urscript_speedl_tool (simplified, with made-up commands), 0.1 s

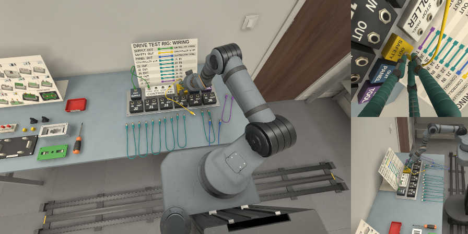R 48 825 696, -31 75 58, -94 -32 -9, 17. Base. Head -8 62. Camera 903, 0 88 47, 100 0 0

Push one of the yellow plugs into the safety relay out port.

speedl(in_tool([0.024, -0.023, 0.026, 0.01, 0.06, 0.01]), a=5)
rq_move(255)
set_base([0.000, 0.000, 0.00])
set_head([0.00, 0.00])
